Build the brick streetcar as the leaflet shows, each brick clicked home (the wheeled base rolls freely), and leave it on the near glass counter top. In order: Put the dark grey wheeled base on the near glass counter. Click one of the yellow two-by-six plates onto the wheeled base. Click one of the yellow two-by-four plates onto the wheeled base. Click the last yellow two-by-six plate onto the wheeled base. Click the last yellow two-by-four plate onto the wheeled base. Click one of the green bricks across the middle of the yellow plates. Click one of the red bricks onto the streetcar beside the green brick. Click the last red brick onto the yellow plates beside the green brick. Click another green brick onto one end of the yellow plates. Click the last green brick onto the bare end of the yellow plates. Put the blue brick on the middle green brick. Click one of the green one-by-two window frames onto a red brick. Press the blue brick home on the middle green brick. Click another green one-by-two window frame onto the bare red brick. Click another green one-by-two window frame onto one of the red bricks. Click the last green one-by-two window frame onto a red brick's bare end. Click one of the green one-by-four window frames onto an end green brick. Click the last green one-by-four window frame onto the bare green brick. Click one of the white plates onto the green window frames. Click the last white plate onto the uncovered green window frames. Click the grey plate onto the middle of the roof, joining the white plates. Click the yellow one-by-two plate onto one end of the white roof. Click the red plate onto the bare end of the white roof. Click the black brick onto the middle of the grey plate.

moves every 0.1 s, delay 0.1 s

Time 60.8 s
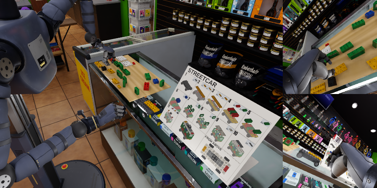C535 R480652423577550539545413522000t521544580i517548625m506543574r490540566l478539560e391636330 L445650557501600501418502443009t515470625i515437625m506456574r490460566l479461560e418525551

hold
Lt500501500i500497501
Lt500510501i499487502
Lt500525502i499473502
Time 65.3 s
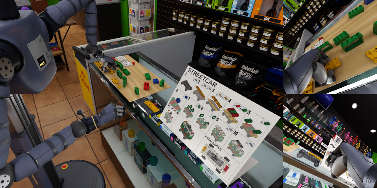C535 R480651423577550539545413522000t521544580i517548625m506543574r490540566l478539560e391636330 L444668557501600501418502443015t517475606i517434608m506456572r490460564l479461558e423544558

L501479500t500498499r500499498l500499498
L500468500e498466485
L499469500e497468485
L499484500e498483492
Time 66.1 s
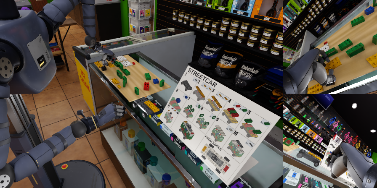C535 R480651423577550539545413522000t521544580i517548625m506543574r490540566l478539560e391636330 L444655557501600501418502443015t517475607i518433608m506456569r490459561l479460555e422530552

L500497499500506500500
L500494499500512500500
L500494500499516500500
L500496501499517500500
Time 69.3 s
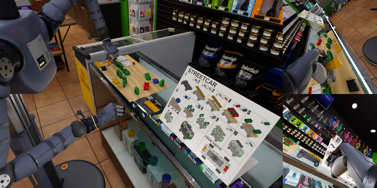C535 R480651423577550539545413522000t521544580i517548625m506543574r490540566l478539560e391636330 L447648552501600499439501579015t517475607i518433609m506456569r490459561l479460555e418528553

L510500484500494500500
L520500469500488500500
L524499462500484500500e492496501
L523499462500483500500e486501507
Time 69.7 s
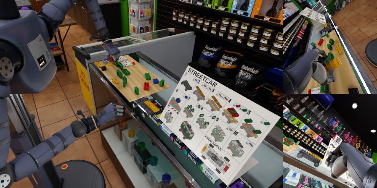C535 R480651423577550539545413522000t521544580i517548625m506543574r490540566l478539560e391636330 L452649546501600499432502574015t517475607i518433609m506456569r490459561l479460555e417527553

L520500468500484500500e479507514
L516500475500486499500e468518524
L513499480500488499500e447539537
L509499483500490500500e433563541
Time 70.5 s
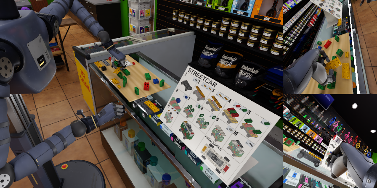C535 R479651424577550539544413522000t521544580i517548625m506543574r490540566l478539560e391636330 L464648525501600498411502545015t517475607i518433609m506456569r490459561l479460555e387555571

L516501475501486500500
L518500472500483500500
L519499471500482500500
L520500470500482500500
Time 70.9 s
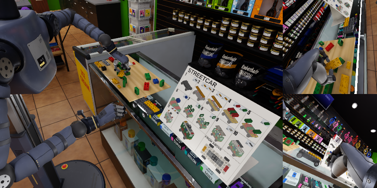C535 R480651423577550539545413522000t521544580i517548625m506543574r490540566l478539560e391636330 L471648514501600499404501526015t517475607i518433609m506456569r490459561l479460555e386582571

L520501468501482500500
L521500467501482500500
L520500467500482500500
L520500467500482500500
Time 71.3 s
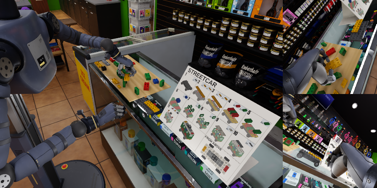C535 R480651423577550539545413522000t521544580i517548625m506543574r490540566l478539560e391636330 L480648501501600499400501500015t517475607i518433609m506456569r490459561l479460555e397612558

L521500466501482500500
L522500464501482500500
L523501462500482500500
L523502462500483500500e538513450
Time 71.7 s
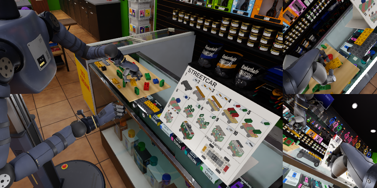C535 R480651423577550539545413522000t521544580i517548625m506543574r490540566l478539560e391636331 L489648487502600499404501473015t517475607i518433609m506456569r490459561l479460555e414627538

L523506464500484500500e532509452
L519511469500487500500e521510455
L513517477500490500500
L508520486500494499500
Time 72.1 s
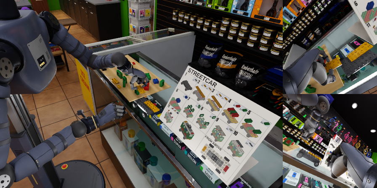C535 R480651423577550539545413522000t521544580i517548625m506543574r490540566l478539560e391636331 L498651471501600499413501451015t517475607i518433609m506456569r490459561l479460555e427633518

L504519495
L501514499500500500500
hold
L499502500
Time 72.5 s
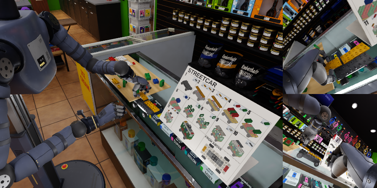C535 R480651423577550539545413522000t521544580i517548625m506543574r490540566l478539560e391636330 L500658468502600499415501447015t517475607i518433609m506456569r490459561l479460555e427635512

hold
hold
L500500500495498497500
L501501500491497495500
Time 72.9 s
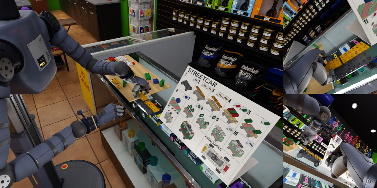C535 R480651423577550539545413522000t521544580i517548625m506543574r490540566l478539560e391636330 L500659468502600499415501447015t517475607i518433609m506456569r490459561l479460555e426635513

L501502499493498496500
L501503498
L501503498
hold
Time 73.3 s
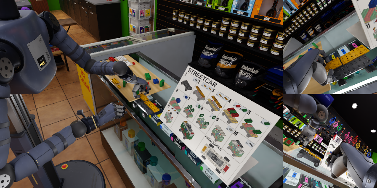C535 R480651423577550539545413522000t521544580i517548625m506543574r490540566l478539560e391636330 L501660467507599491417500444015t517475607i518433609m506456569r490459561l479460555e423637513

L500502500
L500502500
hold
hold
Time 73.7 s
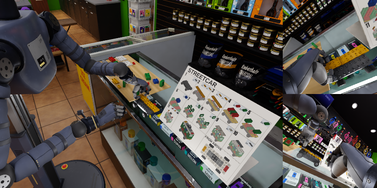C535 R480651423577550539545413522000t521544580i517548625m506543574r490540566l478539560e391636330 L501661467507599491417500444015t517475607i518433609m506456569r490459561l479460555e423637513

hold
hold
hold
hold
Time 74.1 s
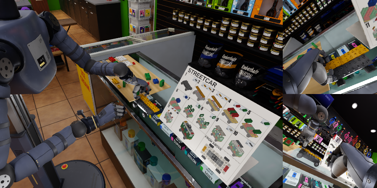C535 R480651423577550539545413522000t521544580i517548625m506543574r490540566l478539560e391636330 L501661467507599491417500444015t517475607i518433609m506456569r490459561l479460555e423637513

R504500512500499500500
R509501525500498500500
R513501534500497500500
R516501538500496500500
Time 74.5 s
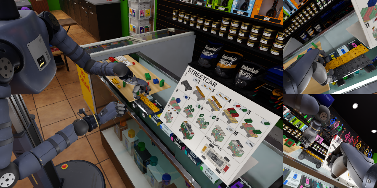C535 R482652428577550540544413523000t521544580i517548625m506543574r490540566l478539560e393639335 L501661467507599491417501444015t517475607i518433609m506456569r490459561l479460555e423637513

R520501540500494500500
R523502538499494500500e529506529
R525502534500495500500e530503526
R526501529500495500500
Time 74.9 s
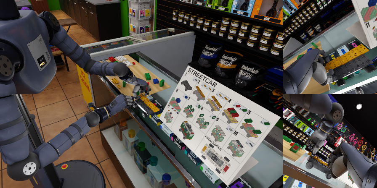C535 R490652445574550546542413526000t521544580i517548625m506543574r490540566l478539560e403643348 L501661467507599491417500444015t517475607i518433609m506456569r490459561l479460555e423637513

R525502523500496500500
R523501518500497501500
R519501514500497501500
R515501510
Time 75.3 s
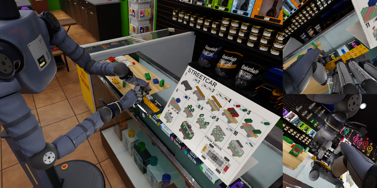C535 R501653456571550550541413529000t521544580i517548625m506543574r490540566l478539560e414643357 L501661467507599491417500444015t517475607i518433609m506456569r490459561l479460555e423637513

R509505505
R503507502
R499508500
R499507499
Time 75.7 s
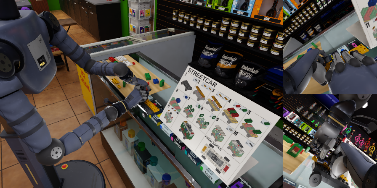C535 R505655459570550551541413529000t521544580i517548625m506543574r490540566l478539560e419642360 L501661467507599491417500444015t517475607i518433609m506456569r490459561l479460555e423637513

R500504499
R500503500
R500502500
hold
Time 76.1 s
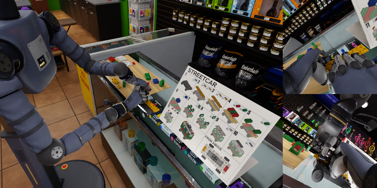C535 R505657458570550551541413529000t521544580i517549625m506543574r490540566l478539560e419642360 L501661467507599491417500444015t517475607i518433609m506456569r490459561l479460555e423637513

hold
Lt499499500
Lt500499500i500502499
Ri500499500 Lt500501500i500499500
Ri500498499 Lt500502500i500498500
Lt500504500i500496500
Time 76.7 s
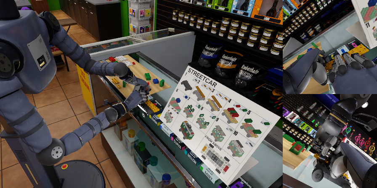C535 R505657458570550551541413529000t521544580i517549625m506543574r490540566l478539560e419642360 L501661467507599491417500444015t517475607i518433609m506456569r490459561l479460555e423637513

Ri500497499 Lt499505500i499494500m500500502r500500502l500500501
Ri500498499 Li499496499m500500504l500501503
Ri500497499 Lt500501500m500500504
Lm500500503r500500502l500501503
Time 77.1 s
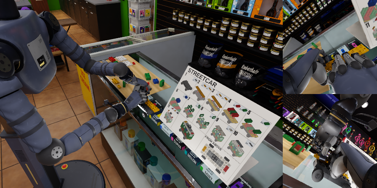C535 R505657458570550551541413529000t521544580i517548625m506543574r490540566l478539560e419642360 L501661467507599491417500444023t516480607i517427608m506457571r490459562l478460556e423637513

hold
Lm500500501r500500502
L500499500
L500496500r500500502
L500492500
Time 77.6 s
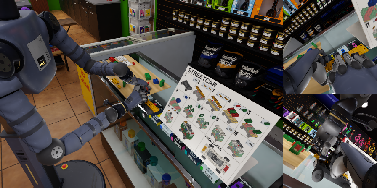C535 R505657458570550551541413529000t521544580i517548625m506543574r490540566l478539560e419642360 L501661467507599491417500444023t517480607i517427608m506457574r490459565l478461559e423637513

L500489500
R500500500 L500492500
R500497500i500497499
R500494500
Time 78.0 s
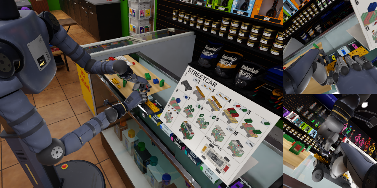C535 R505657458570550551541413529000t521544580i517548625m506543574r490540566l478539560e419642360 L501657467507599491417501444023t517480607i517427608m506457574r490459566l478461559e424636513

R500491500
R498490499i500501500 L500500500
R494491497i500502501
R487494492i500502501
